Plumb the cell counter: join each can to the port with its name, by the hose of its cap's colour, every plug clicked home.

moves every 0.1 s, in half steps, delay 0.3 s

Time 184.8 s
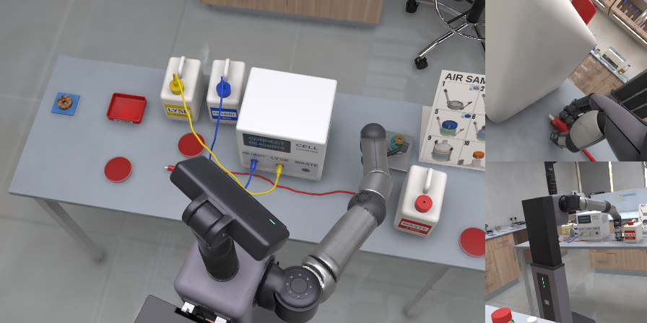C565 R576919413518598492483496402023t512521604i518557605m503556605r490557602e555846376

Rt500503500i500496500m500495500
Rt500504500i500496500r500495500
Rt500499500i500496500m500501500r500495500
Rm500501500r500495500
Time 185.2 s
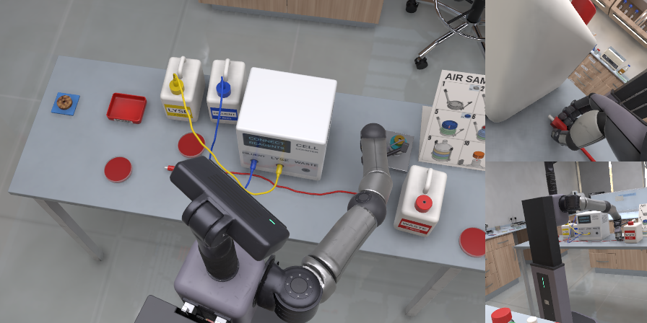C565 R576919413518598492483495402014t512524604i518552605m503551605r490551602e555846376

Rt501507498i500497499m500498499r500497500
Rt502515496i499495498m500495499
Rt502520494i499492497m500494498
hold
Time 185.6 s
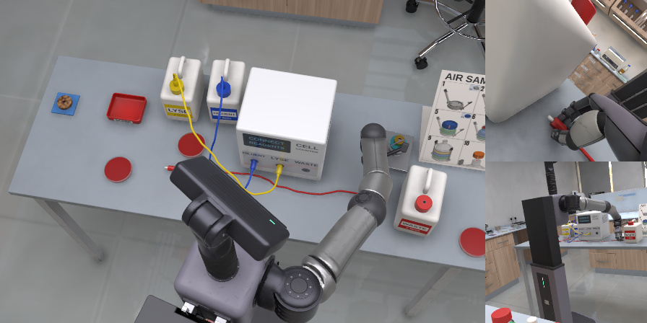C565 R576919413518598492483495402014t512523604i518549605m503550605r490545602e555846376

Ri500490496m500494497r500498500
Ri500489496
R496498502t501518494m501493498r500497499
Rr500497499
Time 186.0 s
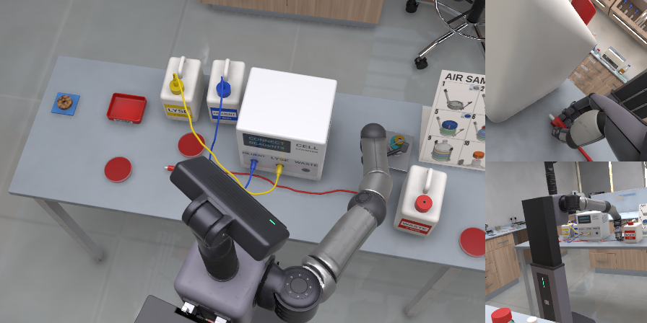C565 R576919413518598492483495402010t513527604i517550605m503549605r489545602e555846376

hold
R497498499
hold
R499496498
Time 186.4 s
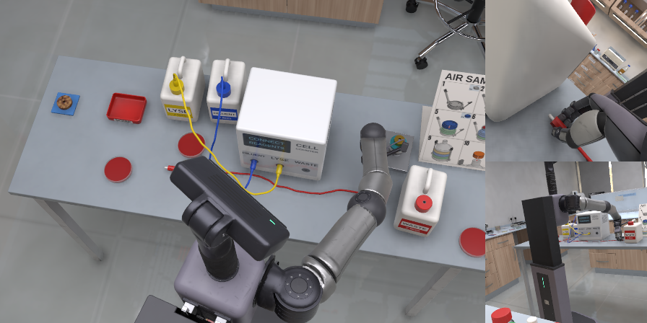C565 R576918413518598492483495402010t513527604i518550605m504549606r489544602e555846376

hold
R497490499
R497478497t501519493i499489496m500493497r501497499
R495468498
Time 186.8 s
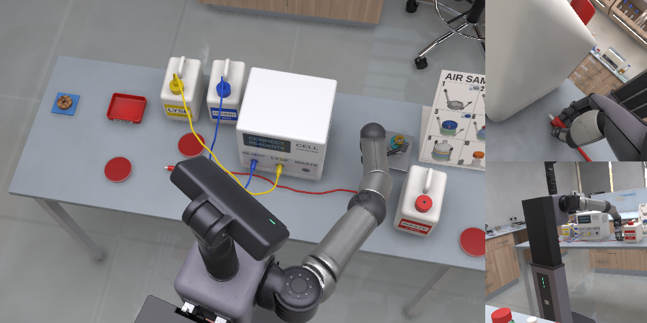C565 R576918413518598493483496402010t513527604i518550605m504549606r489544602e555846376

R497464497
R497472499
R498482501
hold
